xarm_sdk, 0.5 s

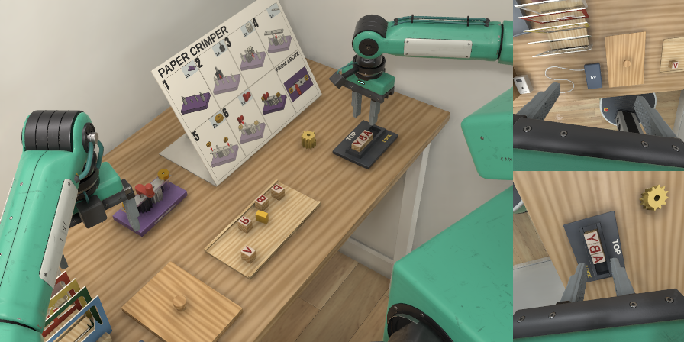R 664 -286 99, 0 0 -100, 98 22 0, 35. L 519 398 296, 0 0 -100, 0 -100 0, 110. Camera -141 503 1013, 62 -37 -70, -57 -82 -6
right.set_servo_cartesian([663.9, -285.7, 99.2, -179.9, 0.0, 102.4])
right.set_gripper_position(272)
left.set_servo_cartesian([518.7, 397.8, 296.2, -180.0, 0.1, 0.0])
left.set_gripper_position(850)

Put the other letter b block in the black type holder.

right.set_servo_cartesian([661.7, -215.7, 115.0, -179.9, 0.2, 82.1])
left.set_servo_cartesian([519.1, 398.2, 295.8, -180.0, 0.1, 0.0])
